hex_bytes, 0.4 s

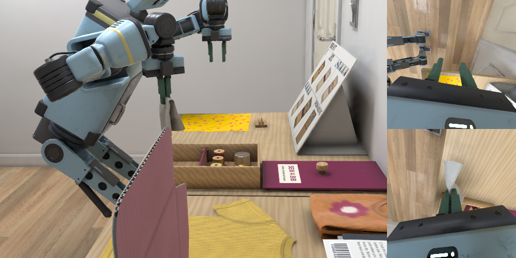R -96 306 1295, 0 100 1, 94 0 35, 3. L 82 284 1867, 0 100 0, 97 0 -23, 40. Base. Camera 467, -1 29 96, 100 5 0

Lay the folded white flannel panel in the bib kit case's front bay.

56C44D8217FE7F7B01F98800800800800800800A21800800800
